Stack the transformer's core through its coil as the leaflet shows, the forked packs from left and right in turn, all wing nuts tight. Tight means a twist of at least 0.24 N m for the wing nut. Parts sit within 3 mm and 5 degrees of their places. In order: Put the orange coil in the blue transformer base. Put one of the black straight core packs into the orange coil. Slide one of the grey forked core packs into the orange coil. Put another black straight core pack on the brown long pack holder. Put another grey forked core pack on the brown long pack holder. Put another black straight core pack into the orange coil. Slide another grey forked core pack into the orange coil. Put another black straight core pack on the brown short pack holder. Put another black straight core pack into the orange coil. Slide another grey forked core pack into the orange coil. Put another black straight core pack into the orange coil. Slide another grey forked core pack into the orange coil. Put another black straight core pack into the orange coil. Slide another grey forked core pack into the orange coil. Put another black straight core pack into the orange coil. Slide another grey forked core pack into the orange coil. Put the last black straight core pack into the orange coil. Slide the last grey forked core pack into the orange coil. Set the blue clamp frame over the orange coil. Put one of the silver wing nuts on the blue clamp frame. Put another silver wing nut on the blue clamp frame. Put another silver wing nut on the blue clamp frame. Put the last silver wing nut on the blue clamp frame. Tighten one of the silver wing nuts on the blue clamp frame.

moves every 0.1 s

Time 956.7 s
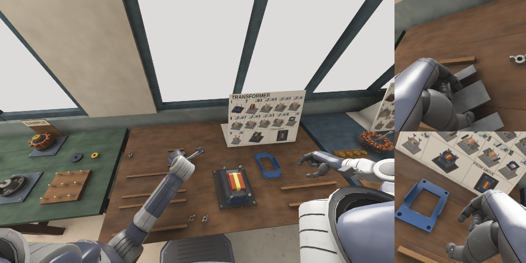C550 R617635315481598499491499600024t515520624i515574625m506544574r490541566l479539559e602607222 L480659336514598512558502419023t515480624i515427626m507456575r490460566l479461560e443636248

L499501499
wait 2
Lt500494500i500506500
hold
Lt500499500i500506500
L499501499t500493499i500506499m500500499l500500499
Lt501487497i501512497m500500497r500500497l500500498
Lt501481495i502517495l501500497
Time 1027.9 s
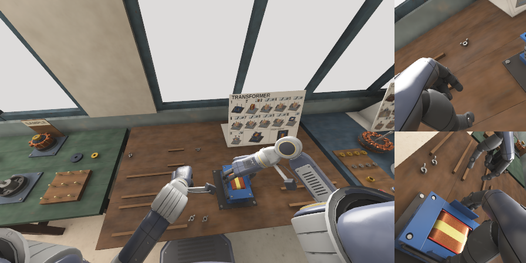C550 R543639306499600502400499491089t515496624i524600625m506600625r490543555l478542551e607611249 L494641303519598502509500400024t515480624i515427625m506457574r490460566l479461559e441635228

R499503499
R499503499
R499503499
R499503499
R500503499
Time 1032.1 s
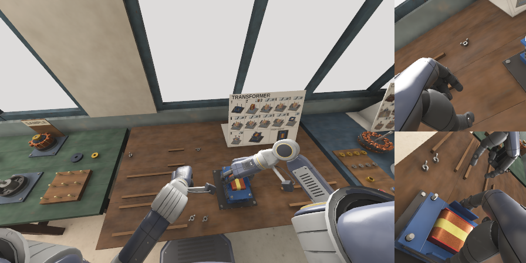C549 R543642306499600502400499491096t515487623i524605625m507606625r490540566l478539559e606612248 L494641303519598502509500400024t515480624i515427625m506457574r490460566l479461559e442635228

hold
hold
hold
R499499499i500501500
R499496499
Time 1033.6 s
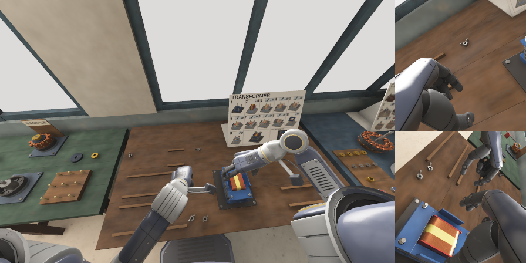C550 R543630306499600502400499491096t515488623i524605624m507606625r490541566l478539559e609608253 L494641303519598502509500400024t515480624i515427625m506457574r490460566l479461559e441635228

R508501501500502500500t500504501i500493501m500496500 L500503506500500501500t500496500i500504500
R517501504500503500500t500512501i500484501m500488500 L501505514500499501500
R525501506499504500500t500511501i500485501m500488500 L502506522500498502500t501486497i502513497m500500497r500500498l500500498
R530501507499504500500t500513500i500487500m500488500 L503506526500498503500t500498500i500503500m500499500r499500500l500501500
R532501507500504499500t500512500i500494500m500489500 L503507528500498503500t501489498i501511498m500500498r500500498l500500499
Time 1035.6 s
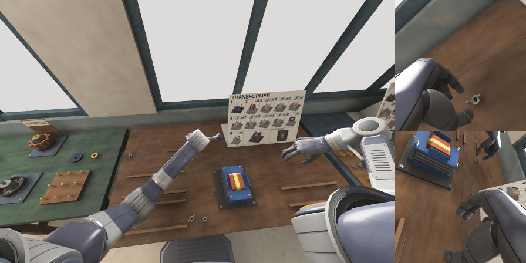C550 R608630323500600500403500523060t515509624i524584625m506585625r490541566l478539559e616597249 L499654357501600499521499402017t515476624i515431625m506457575r490460566l479461559e450626277

R518501504500503500500e503495508 L500501504
R512500502500502499500
R506500500
hold
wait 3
R499500499 L499500499
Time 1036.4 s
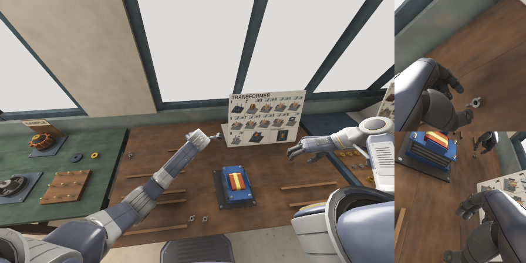C550 R613631324500600500403500526060t515509624i524584625m506585625r490541566l478539559e617596251 L499654358500600500522500402017t515476624i515431625m506457575r490460566l479461559e450626278

L499499499
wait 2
L499500499
hold
L499501499t500494500i500505500
L498503498501501500500
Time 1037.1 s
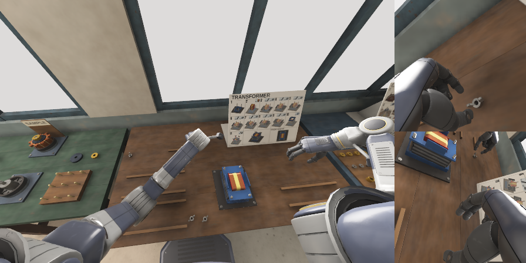C550 R613630324500600500403500526060t515509624i524584625m506585625r490541566l478539559e617596251 L499653358500600500522500402016t515475624i515432625m506457575r490460566l479461559e450626278

L498504497502501501500t500494500i500505500
L498504497502501501500t500496499i500504499m500500499
L498505497502501500500t499500500i500501500m499500500
L497506498502501500500t500495499i501506499m500500499
L498506498502501500500t501487496i502513496m500500497r500500497l500499498
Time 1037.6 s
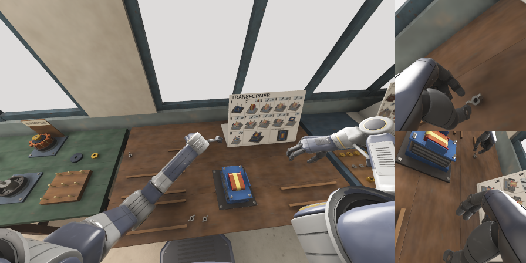C550 R613630324500600500403500526060t515509624i524584625m506585625r490541566l478539559e617596251 L498655357499600504520504402006t515469624i516438625m506457574r490460566l479461559e449628275

L499506498t500501500i499500500m500500501r500500501l501500500
L500506499t500504501i499495501m500500501r500500501l500500501
L499506500
L499506499t500503501
L499504499
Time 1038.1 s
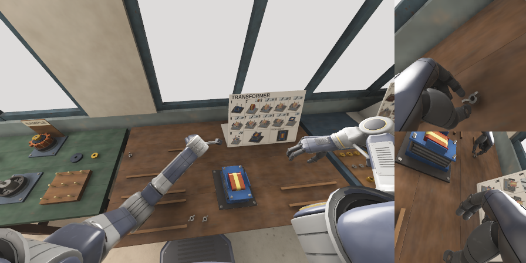C550 R613630324500600500403500526060t515509624i524584625m506585625r490541566l478539559e617596251 L498659357499600504519504402006t515468624i515438625m506457574r490460566l478461560e448628274

L499503499
hold
hold
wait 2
L500501498t500495500i500502500
Li500503500
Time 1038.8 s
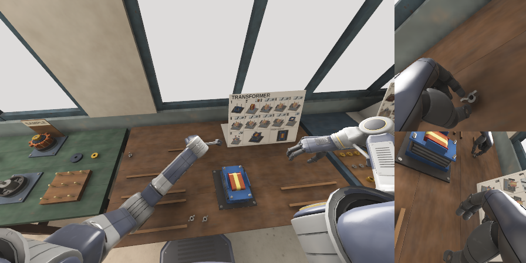C550 R613630324500600500403500526060t515509624i524584625m506585625r490541566l478539559e617596251 L498659357499600504519504402004t515467624i515439625m506457574r490460566l478461560e448628274

Lt500495500i500503500
Lt500495500i500504500
Lt500496500
Lt500496500i501504500
Lt500495500i501504500
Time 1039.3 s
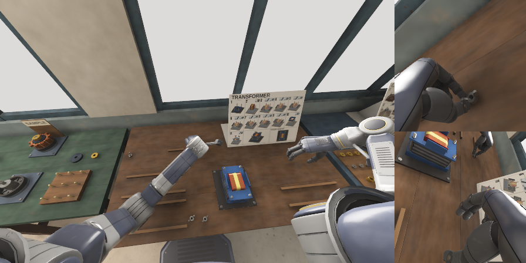C550 R613630324500600500403500526060t515509624i524584625m506585625r490541566l478539559e617596251 L498659357499600504519505402000t515461625i516444625m506457574r490460566l478461560e448628273

Lt500499500
Lt501494498i501505498r500500499l501500499
Lt501487495i501512495m500500497r500500497l501500497
Lt502481492i503517492
Lm500500497r500500497l501500497
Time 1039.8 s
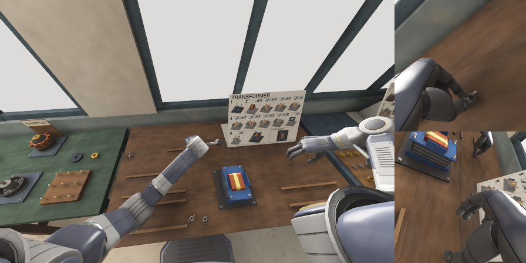C550 R613630324500600500403500526060t515509624i524584625m506585625r490541566l478539559e617596251 L498659357499600504519504402000t515458624i518445625m506457572r490460564l479461557e448628273

Li503517493m500500497r500500497l501500497
Lm500500497
Lm500500497r500500497l500500498
L500500499t503484493i501518492m500500497r500500497l500500498
L500499499
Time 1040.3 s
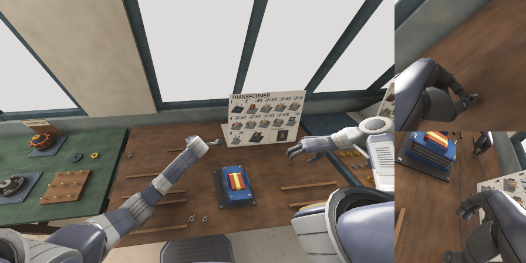C550 R613630324500600500403500526060t515509624i524584625m506585625r490541566l478539559e617596251 L498659357499600504519504402000t514458624i517445625m506456567r490460559l479461554e448628274

L500497499t504483493m500500497r500499498l500499498
L499494499
L499494500
L499496500i503517493m500499498r500499499l500499499
L499499499
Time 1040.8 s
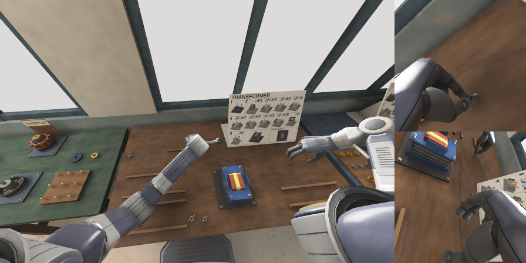C550 R613630324500600500403500526060t515509624i524584625m506585625r490541566l478539559e617596251 L498657357499600504519505402000t515458624i517445625m506456564r490459557l479459552e449628274

hold
Lt505483493r499499499l500499499
L499500499
L499498499
L500495498
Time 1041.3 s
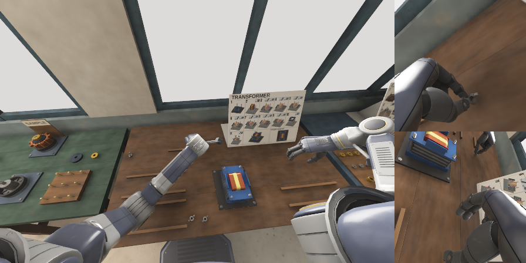C550 R613630324500600500403500526060t515509624i524584625m506585625r490541566l478539559e617596251 L498656357499600504519504402000t515458624i518445625m506455563r490458556l478458551e449628274

L502492496
L504489492500499500500
L507489487501498500500
L510489484501498500500
L512489482501497500500
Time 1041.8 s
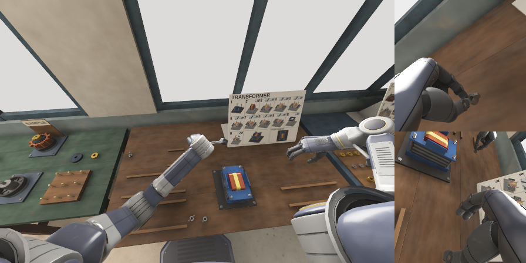C550 R613630324500600500403500526060t515509624i524584625m506585625r490541566l478539559e617596251 L502650351499600506522506403000t516458624i518445625m506455563r490458556l478458551e450628274

L513488482501497500500
L513489481501497500500
L513490481501497500500e507497505
L514490481501497500500
L514490481501498500500
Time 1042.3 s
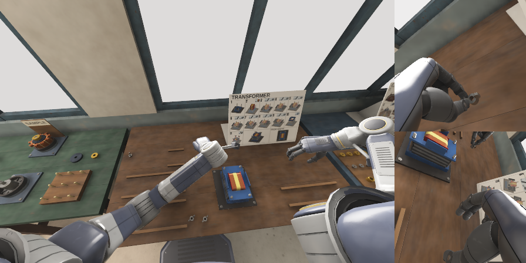C550 R613630325500600500403500526060t515509624i524584625m506585625r490541566l478539559e617595251 L510644341499600508527508404000t516459624i518445625m506455563r490458556l478458551e454627275

L514489481501498500500
L514488482501497500500
L514489482501497500500t505483493r500499499
L514490481501497500500
L514490481501497500500
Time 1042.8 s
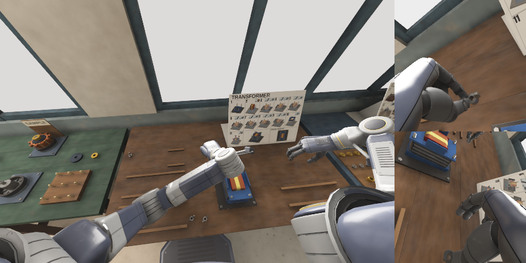C550 R613630325500600500403500526060t515509624i524584625m506585625r490541566l478539559e617595251 L518637331498599510533510406000t516459624i518445625m506455563r490457556l478458551e460625277

L514491481500497500500
L514493480500498500500
L514495480
L513500482
L511503485
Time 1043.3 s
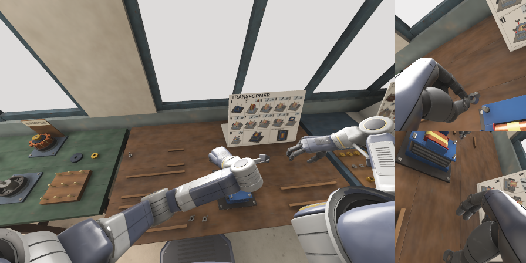C550 R613630325500600500403500526060t515509624i524584625m506585625r490541566l478539559e617595251 L526635321498599510535511407000t516459624i518445625m506455563r490457556l478458551e467623277

L508504489
L505504493
hold
Lt506483493
L499501499
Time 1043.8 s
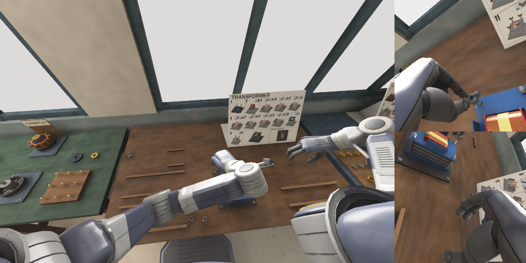C550 R613630325500600500403500526060t515509624i524584625m506585625r490541566l478539559e617595251 L528636319498599510535510407000t517459624i518445625m506455563r490457556l478458551e469623276

hold
hold
L500501499501499500500
hold
L499501498
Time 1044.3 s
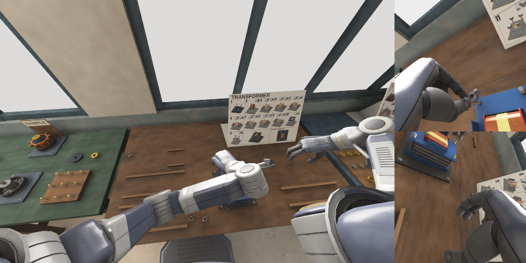C550 R613630325500600500403500526060t515509624i524584625m506585625r490541566l478539559e617595251 L528636319498599511536511407000t518459624i518445625m506455563r490457556l478458551e469623276

L499501498
L499502498
Lt503483493
L499502499
hold
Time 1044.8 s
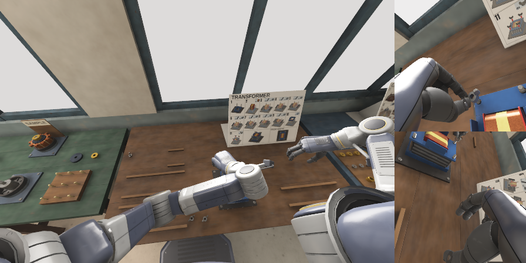C550 R613630325500600500403500526060t515509624i524584625m506585625r490541566l478539559e617595251 L528637319498599511535511407000t518459624i518445625m506455563r490457556l478458551e469623276

hold
hold
Lt502485494i501515493
L499500498t502487495i500514494
L499500498501500500500t503488496i501512495
L500500498t503489496i502511496
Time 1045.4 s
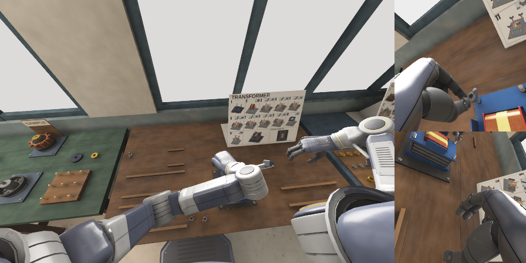C550 R613630325500600500403500526060t515509624i524584625m506585625r490541566l478539559e617595251 L528637319498599512535512407000t518459624i516446625m506455563r490457556l478458551e469624275

L500500498i502510496
L499500498t502489497
Lt501490497i501509497
hold
hold
